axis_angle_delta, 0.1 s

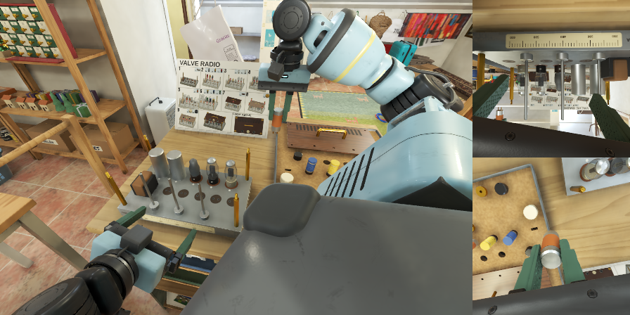R 340 -515 1076, -1 0 -100, 91 41 -1, 24. L 411 -170 954, 33 -83 -45, 94 26 20, 110. Base. Head -55 40. Camera 162 -70 1322, 44 -63 -64, -82 -57 0

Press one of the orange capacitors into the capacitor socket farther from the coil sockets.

right position: 3.4 4.1 0.2; rotation: 0.75 -0.66 -0.04 0.1; gripper: 1.8
left position: 0.0 0.0 0.1
base: 0.0 0.0 0.0
head: 0.1 0.0
